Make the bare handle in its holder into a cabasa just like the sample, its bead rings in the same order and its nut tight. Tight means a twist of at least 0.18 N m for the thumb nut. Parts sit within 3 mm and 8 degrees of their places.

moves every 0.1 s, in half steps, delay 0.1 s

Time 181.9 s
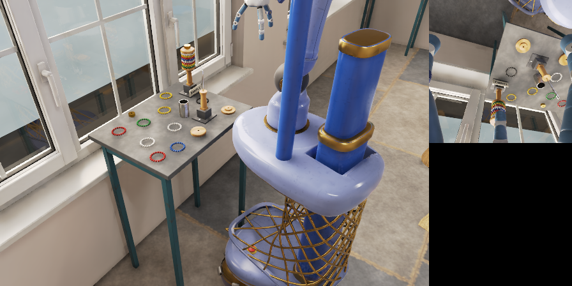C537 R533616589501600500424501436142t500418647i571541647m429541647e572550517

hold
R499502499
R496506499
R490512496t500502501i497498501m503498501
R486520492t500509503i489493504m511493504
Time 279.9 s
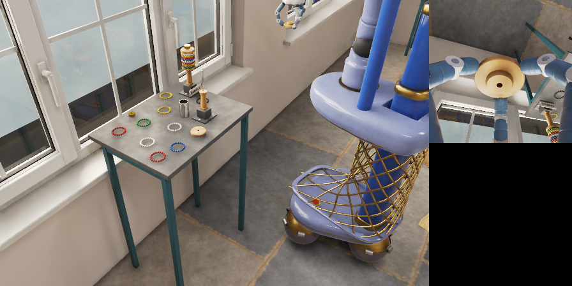C537 R576629634501600500423501436055t500464639i530517638m468519639e632549578

B492509500
Rm503499499 B495505500
B498503500
B500504500
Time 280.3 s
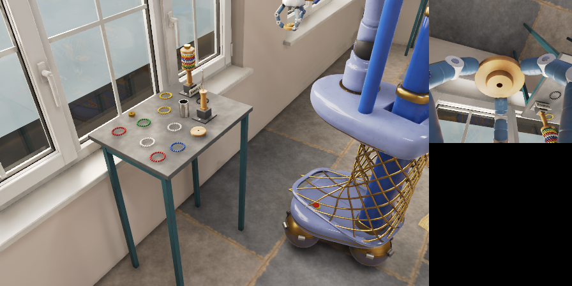C537 R575629631501600500423501436055t500464639i530517638m468519639e631549574

B500508500
B500514500
B501519500
B502525500
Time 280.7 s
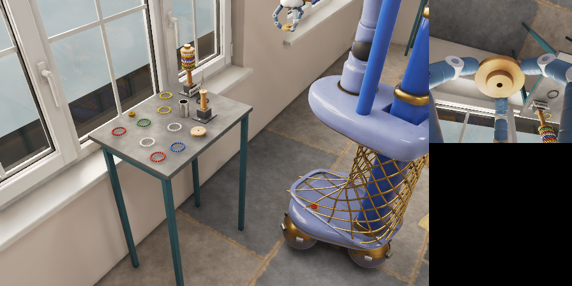C537 R571629627501600500423500436055t500464639i530517638m468519639e627549571

B502530500
B502535501
B502540501
B502543500
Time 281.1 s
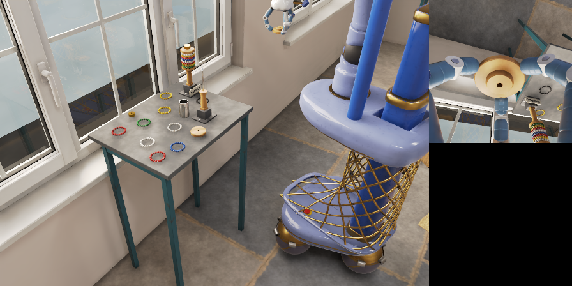C537 R556629617501600500424500436055t500464639i530517638m468519639e615549562

B502546500
B502549501
B503551501
B503553500
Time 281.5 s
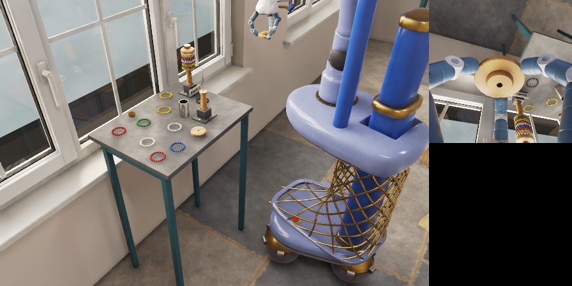C537 R541629605501600500424501435055t500464639i530517638m468519639e598549549

B502553500
B502553501
B503552501
B503550500
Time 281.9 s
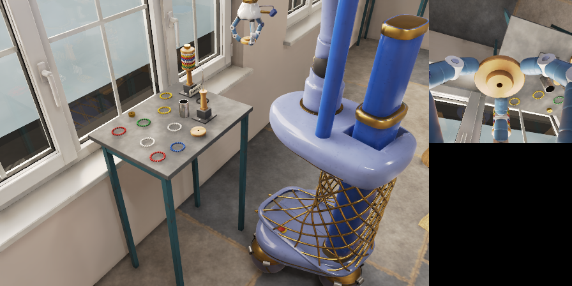C537 R523629591501600500424501435055t500464639i530517638m468519639e579549535

B502549500
B502546500
B502543501
B502539501
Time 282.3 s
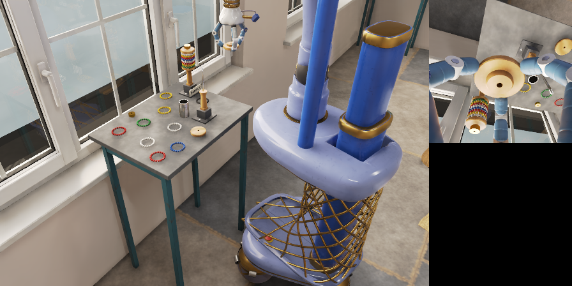C537 R506629579501600500424501435055t500464639i530517638m468519639e563549522

B502535500
B502529500
B501524500
B501519500
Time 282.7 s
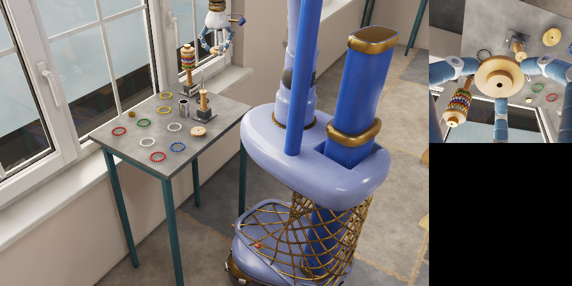C537 R496629571501600500424501435055t500464639i530517638m468519639e552549514

B501514500
B500507500
hold
hold
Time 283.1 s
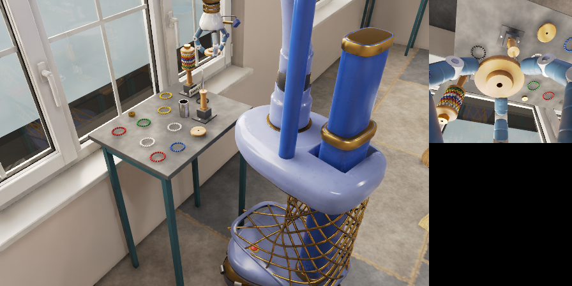C537 R493629568501600500424501435055t500464639i530517638m468519639e549549512

hold
hold
hold
R499500499
R496502496
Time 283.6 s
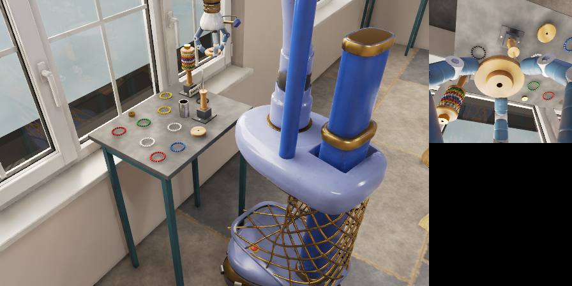C537 R493629568501600500424501435055t500464639i530517638m468519639e549549512

R491504494
R487506493
R483510492
R482514490
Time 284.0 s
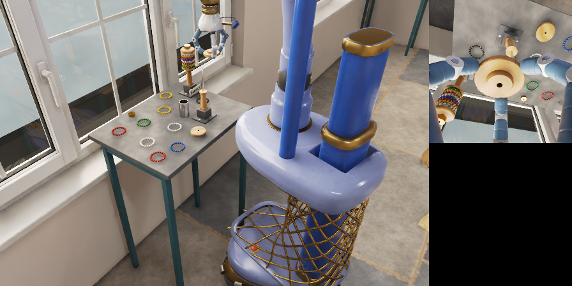C537 R491631567501600500424501435055t500464639i530517638m468519639e550549515

R479516490
R476514490
R477514489
R480516489
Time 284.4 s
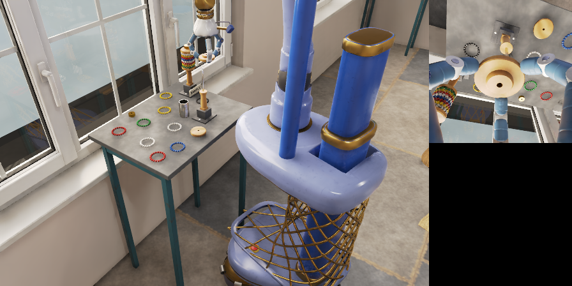C537 R485634564501600500424501435055t500464639i530517638m468519639e551549522

R483516492
R487514496
R494512497
R499512499
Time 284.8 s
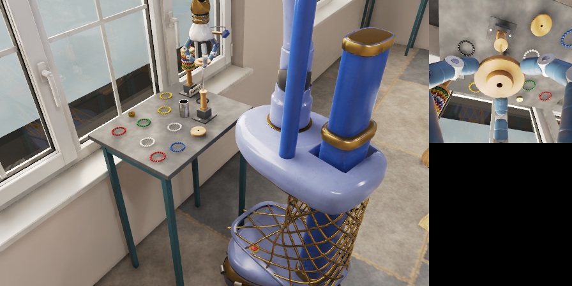C537 R483637563501600500424501435055t500464639i530517638m468519639e552549530

R500510500
R500506500
R500504500
hold
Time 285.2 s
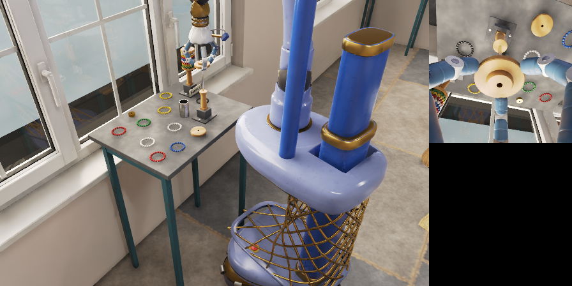C537 R483639563501600500424501435055t500464639i530517638m468519639e552549531

hold
hold
R500500500
hold
R500502500500502503500
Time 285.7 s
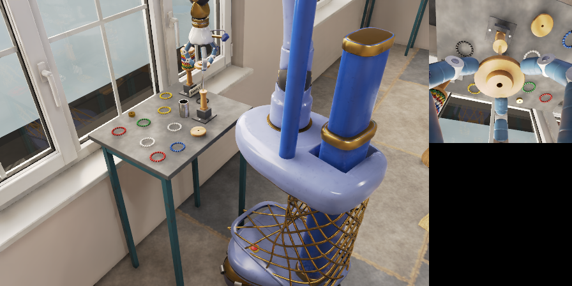C537 R483640563501600500424501435055t500464639i530517638m468519639e552549531

R500502500
R500502500500500503500
R500504500
R500504500
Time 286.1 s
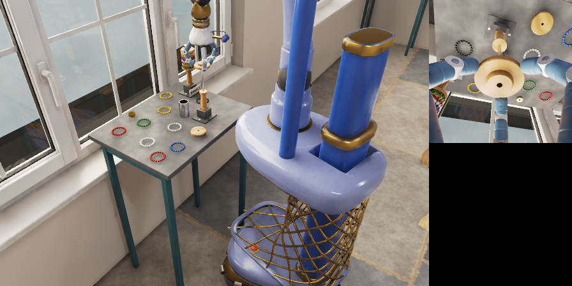C537 R482641563499600500423499436055t500464639i530517638m468519639e552549529

R500504503
R500504503499500501500
R500506500
hold
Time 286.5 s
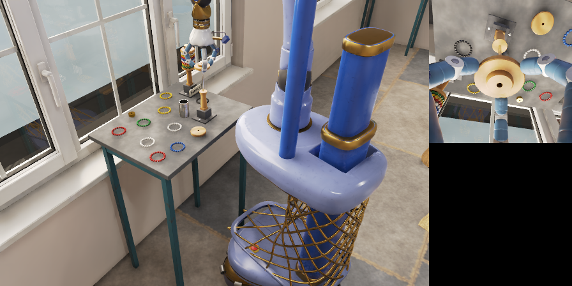C537 R482642563498600499423498436055t500464639i530517638m468519639e553549531

R501504499
hold
R500502500
hold
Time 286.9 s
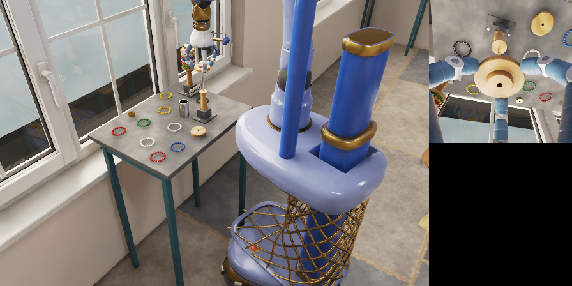C537 R482642563498600499423498436055t500464639i530517638m468519639e553549531

hold
hold
R500502500
R500504500
R500508500
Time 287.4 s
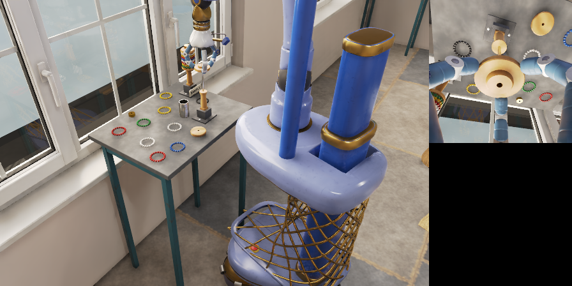C537 R482643563498600499423498436055t500464639i530517638m468519639e553549532

R500512500
R499518499
R499520499e503504525
R500520500e503504525
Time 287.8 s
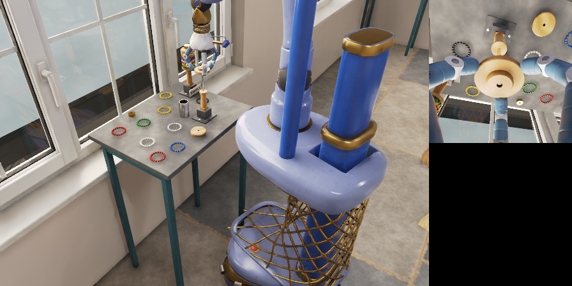C537 R482646563499600499423498436055t500464639i530517638m468519639e553550536

R500522500
R500522500
R500520500
R501518501
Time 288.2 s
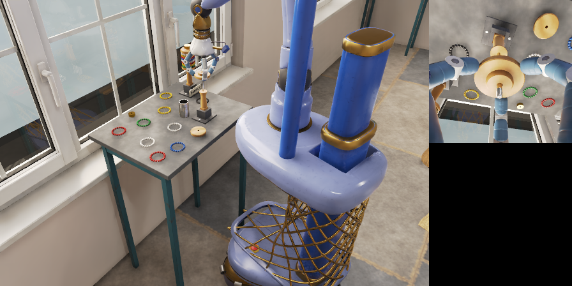C537 R482651563498600499423498436055t500464639i530517638m468519639e553551541

R500518500
R500518500
R501518499
R500520500
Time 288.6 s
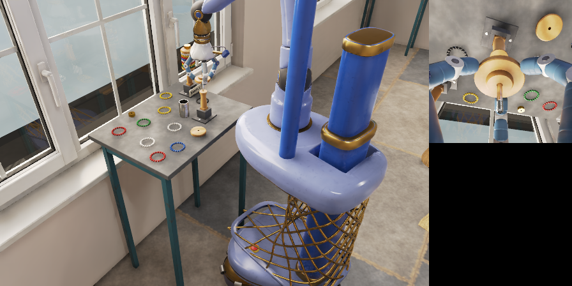C537 R482655563499600499423498436055t500464639i530517638m468519639e552552544

R500520500
R500520500
R500520500
R499518501
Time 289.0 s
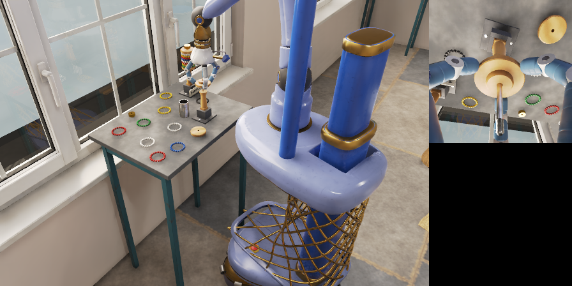C537 R482660563498600499423498436055t500464639i530517638m468519639e550553547

R499514501
R500510500
R501506499
hold
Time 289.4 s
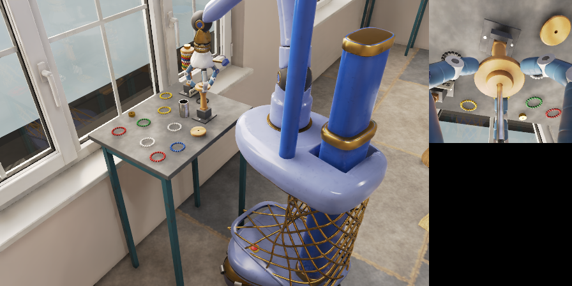C537 R482663563498600499423498436055t500464639i530517638m468519639e550554549

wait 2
Rt500501500i499500500m501500500
Rt500500499i499500500m501500500
Rt500499501i501500501m499500501
Rt500498503i502501503m498501503
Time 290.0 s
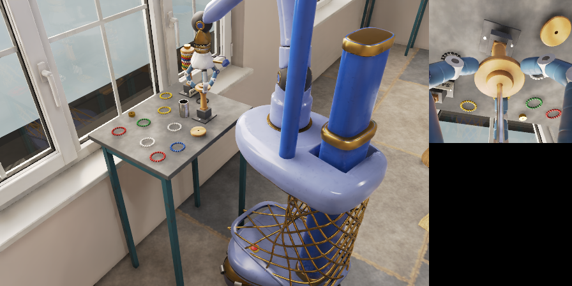C537 R482663563498600499423498436057t500463639i530517639m468520640e550554549

Ri502501504m498501504
Rt500498503i503502504m497502504
Rt500496505i505503506m496502505
Rt500496504i505503504m497501503
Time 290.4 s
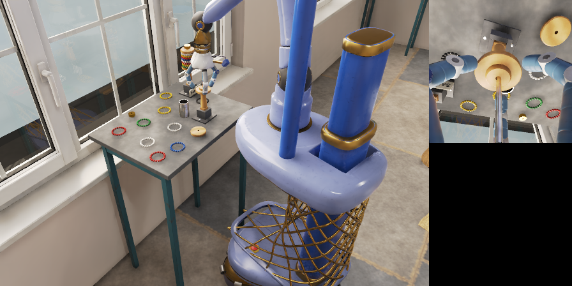C537 R482663563498600499423498436067t500459645i535520645m463522645e550554549

Rt500496503
Ri501501501
Ri501501500
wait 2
R500498500500502500500
R500494500500506500500
R501488501500514500500
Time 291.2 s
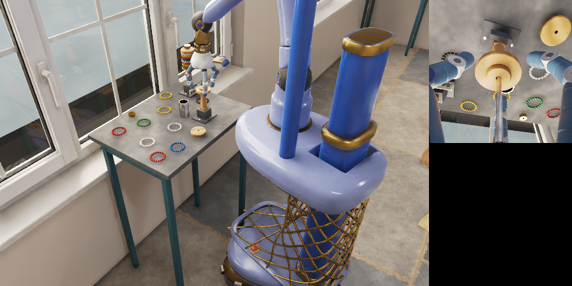C537 R482662563498600499422498437071t500457646i538522646m462522646e550554548

R500484503500520500500i499500500m501499500
R499478501501524499500t500503499i495497499m505497499
R499472501501530499500t500502498i498499498m501499498
R500470500500534500500t500503499i497498499m503498499
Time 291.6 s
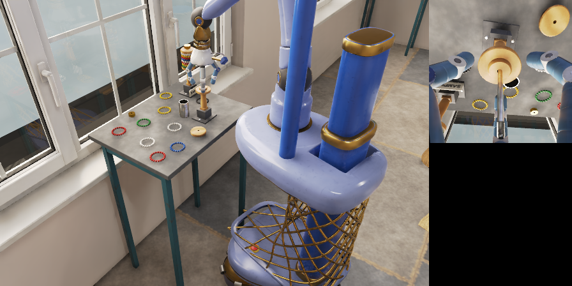C537 R482658563499600500412499453065t500459645i535520645m465520645e550552543

R500470500499534499500t500500498i501501498m499500498
R500470500499534499500t500502500i498499500m502499500
R500468500500536500500t500500498i500500498m500500498
R503468500500536500500t500502499i498499499m502499499
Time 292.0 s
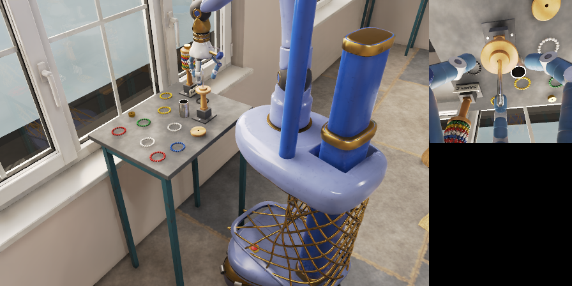C537 R482651563499600500402499478063t500460644i534520644m466520644e551550536

R501470501499534499500t500500498i500500498m500500498
R499470501499534499500t500501500i498499500m501499500
R500470500499534499500t500502499i498499499m502499499
R500470500499534499500t500499500i501500500m499500500
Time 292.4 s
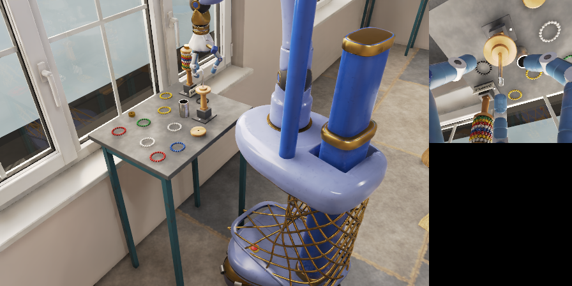C537 R483644563500600500400500505061t500461643i533519643m467519643e551549531

R499470501499536499500t500502499i498499499m502499499
R496472501500536500500t500500498i501501498m499500498
R493476501500534500500t500502498i499500499m501500499
R486484503500534500500t500502499i499499500m502499500
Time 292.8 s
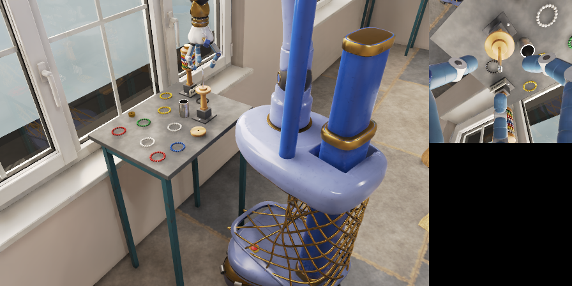C537 R482638563500600499405500531059t500462641i532519641m468519641e551549529

R482492504499534499500t500500499i501500500m500501500
R475498506499534499500t500501500i498499499m502499499
R472502506500534500500t500499499i501501498m499501498
R470504507500536500500t500501500i499500500m500500499
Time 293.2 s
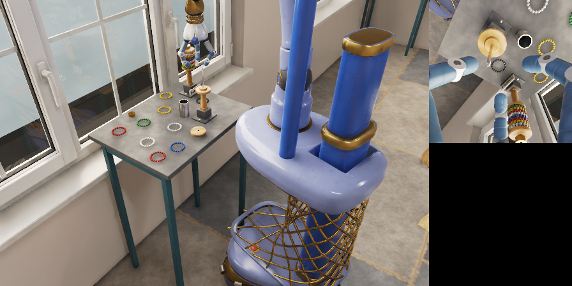C537 R477637564500600499417501555057t500463640i531518641m469518641e549551536

R470502507501536501500t500502499i499499499m501499499
R470504507501534501500t500499500i500500499m499500500e485512535
R470504507500534500500t500501500i498499499m502499499
R470504507500534500500t500499499i502501500m499501500
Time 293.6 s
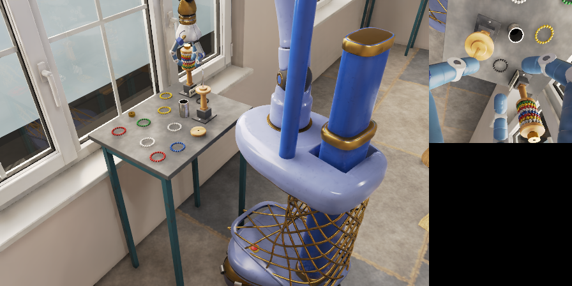C537 R470638566500600499434501576056t500463640i531518640m469518640e545553544

R470506504501534501500t500502499i498499500m502499499
R473510504501532501500t500500498i501500498m499500498
R477516506500526500500t500501499i498499499m501499499
R482526504500520500500t500500499i501500498m499500498
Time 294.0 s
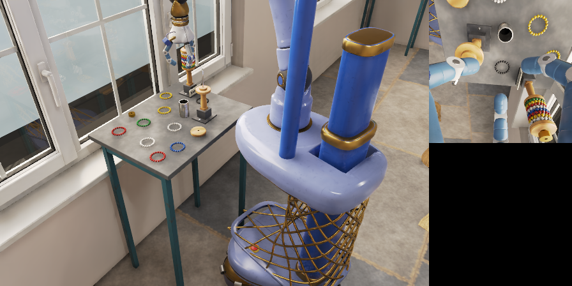C537 R464641567500600499456501590054t500465638i530517638m470518638e540556549

R486536503501514501500t500501500i499500500m501499500
R493546501500508503500t500502499i498499499m502499499
R497554500t500500499i499500500m501500500
R499558499t500501499i498499499m502499499
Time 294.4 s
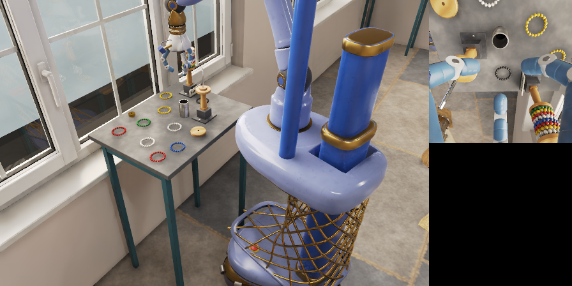C537 R462650567500600499461501592052t500466637i529517638m471517638e536558552

R499558499500500500500t500499499i501501499m499501499
R500560497
R500560500t500499500
R500558500501500501500e483518523
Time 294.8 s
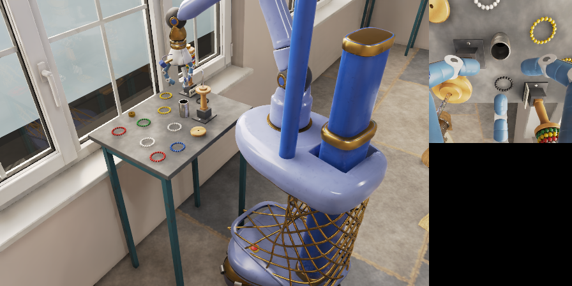C537 R462664567500600499461501592054t500465636i530518637m470518637e532562556

R501554499
R500546500i500500499
R500536500
R503526500t500500499
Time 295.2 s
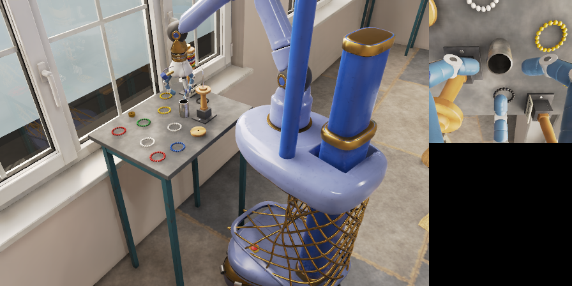C537 R462674567500600499461501592054t500465637i530518636m470518637e528565560

R503514500
R500506500
hold
hold
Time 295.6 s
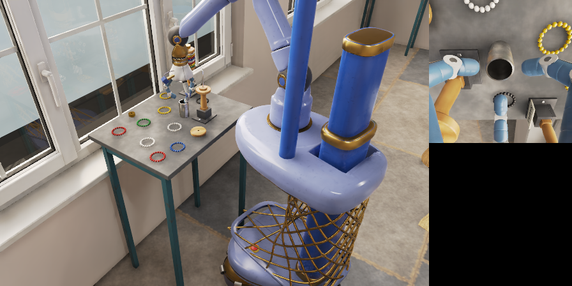C537 R462676567499600499461500592054t500465636i530518636m470518637e527566561

hold
R501502501
R501506501t500501500i500499500
R501514499t500503500i497498499m503498499
R500520497t500501499i499499499m501499498
R499524499t500502500i497499499m502498499
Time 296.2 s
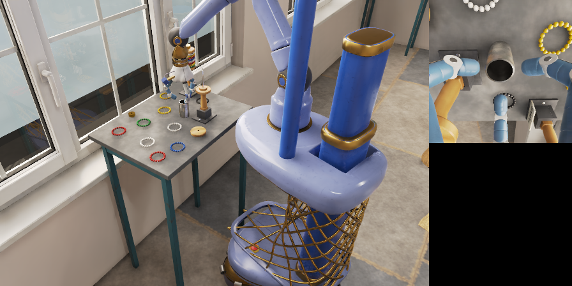C537 R462679567499600499461500592051t500466636i529517636m471517636e526567561

R500524500t500500499i500500499m500500498
R501524499t500501500i499499499m501499499
R501522499t500501499i498499499m502499499
R500516500t500500499i501500499m500500499
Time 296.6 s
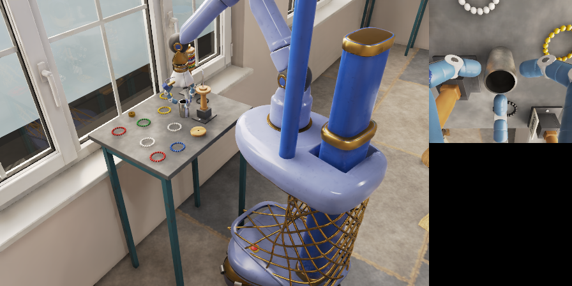C537 R462685566500600499461501592048t500467635i528516634m472516634e524569563

R499510501
Rm499501500
Ri501501500
hold
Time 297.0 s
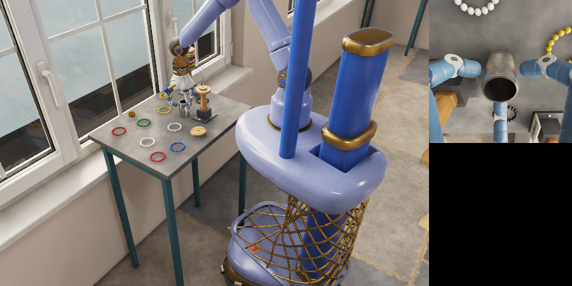C537 R462686567499600499461500592050t500467634i529517634m472516634e523570563

hold
Rt500506499i495497499m504497499
Rt500511499i490494499m509495499
Rt500511499i490494499m509494499
Rt500507499i491495499m506496499
Ri498499498m502499498
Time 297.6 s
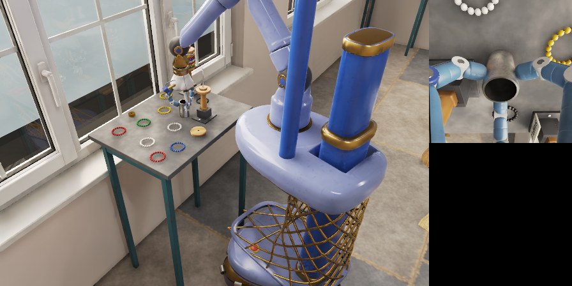C537 R462686567499600499461500592036t500475634i523513634m477513634e523570563

Rt500506497i495497496m505497496
Rt500508495i493496494m508496494
Ri492495495m509495495
Rt500507496
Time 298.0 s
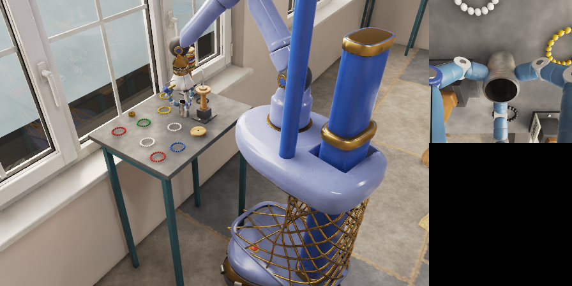C537 R462686567499600499461500592035t500476633i522513633m477513633e523570563

hold
hold
R501496499
R501492499
R500486500
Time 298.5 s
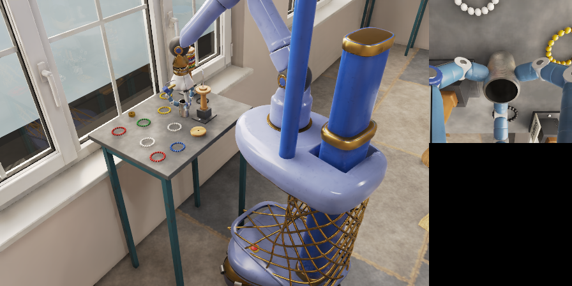C537 R462686566499600499461500592034t500476633i522513633m478513633e523569563

R499484501
R499486501
R500490500
R500494500
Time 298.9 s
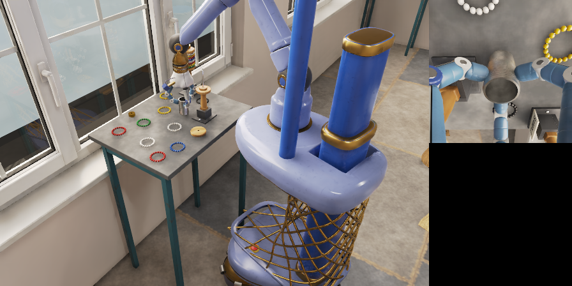C537 R462683567499600499461500592034t500476633i522513632m478513633e525568562

hold
R501498501
hold
hold
